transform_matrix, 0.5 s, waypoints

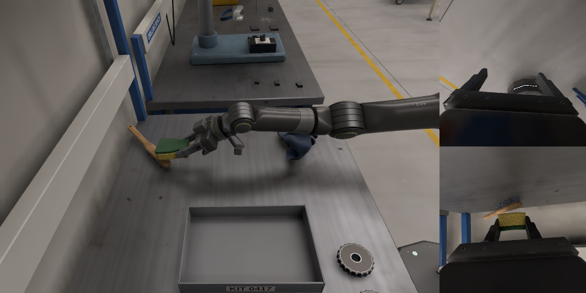R 648 -823 983, 54 -65 -53, 77 64 0, 49. L 641 234 685, 0 0 -100, 0 -100 0, 110. Camera 1010 -242 1547, -50 -57 -65, -72 69 -5
right matrix: -0.345 0.765 0.544 0.648 0.407 0.644 -0.648 -0.823 -0.846 -0.002 -0.533 0.983; gripper: 0.049
left matrix: 1.000 0.001 -0.003 0.641 0.001 -1.000 0.002 0.234 -0.003 -0.002 -1.000 0.685; gripper: 0.110

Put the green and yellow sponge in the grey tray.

right matrix: -0.346 0.764 0.544 0.647 0.403 0.645 -0.649 -0.823 -0.847 -0.005 -0.531 0.975; gripper: 0.039
left matrix: 1.000 0.000 0.000 0.641 0.000 -1.000 0.001 0.234 0.000 -0.001 -1.000 0.685
